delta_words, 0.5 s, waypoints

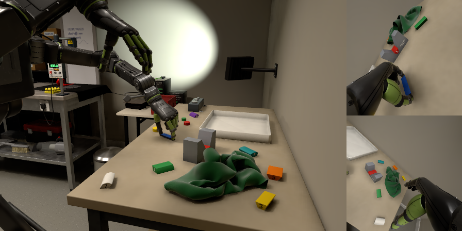R -119 51 637, 0 100 0, 99 0 -17, 96, tips 15 -12 123, 21 106 124, 4 106 125, -13 107 122, -28 104 102. L -23 329 935, 15 98 14, -69 0 72, 34, tips 15 -13 124, 15 -81 126, 6 -43 74, -10 -40 66, -21 -39 60. Base. Camera 346, 0 26 97, 100 0 0

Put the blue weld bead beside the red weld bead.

R right 0 tipaway 0 L left 1 up 26 close 16t501484498i502516498m500500494r500500495l501500497
